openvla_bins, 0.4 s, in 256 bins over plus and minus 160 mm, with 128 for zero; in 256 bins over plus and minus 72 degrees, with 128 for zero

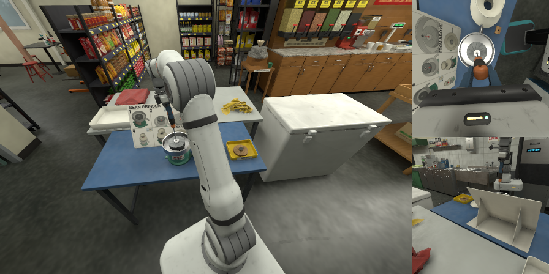R -184 -116 734, 11 76 64, 42 55 -72, 32. Camera 1558, 0 -73 -68

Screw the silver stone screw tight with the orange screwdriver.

128 127 129 128 167 164 53
